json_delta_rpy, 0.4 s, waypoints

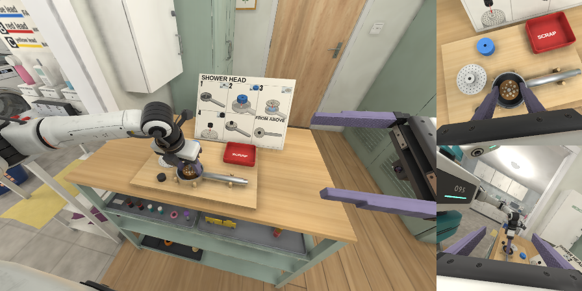R 380 -88 296, -7 100 -7, 94 9 34, 128. L 469 227 50, 32 -1 -95, -3 -100 0, 59. Camera 151 25 463, 73 22 -64, 29 -96 0

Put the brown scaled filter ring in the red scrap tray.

{"right": {"position": {"x": 0.0, "y": 0.0, "z": 0.1}}, "left": {"position": {"x": 0.0, "y": -0.2, "z": -2.5}, "rotation": {"roll": 0.0, "pitch": -0.1, "yaw": 0.0}, "grip": 0.32}}
